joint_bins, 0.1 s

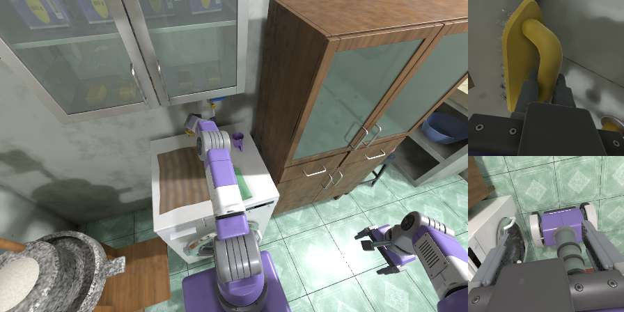R joints -40 48 -11 87 -11 56 39, 450 77 182, 0 0 -100, 0 -100 0, 94. L joints 84 50 -19 53 64 23 30, 38 911 101, 15 69 -71, 15 70 70, 23. Torso joints 280. Camera -8 73 862, 18 59 -79, 96 -29 0

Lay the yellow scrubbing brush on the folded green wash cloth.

128 128 128 128 128 128 128 255 136 117 144 148 136 127 99 0 128
